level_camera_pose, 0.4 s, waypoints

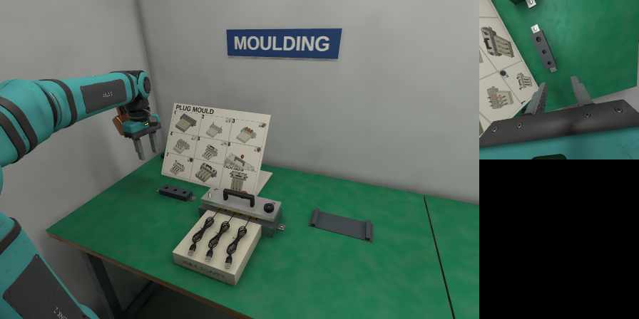R -319 401 792, 1 100 0, -54 0 -84, 46. Base. Camera 1382, -2 48 88, 100 3 0
R420600448501600500446500416046 B500500500

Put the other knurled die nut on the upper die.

R408600454500600500496500400046
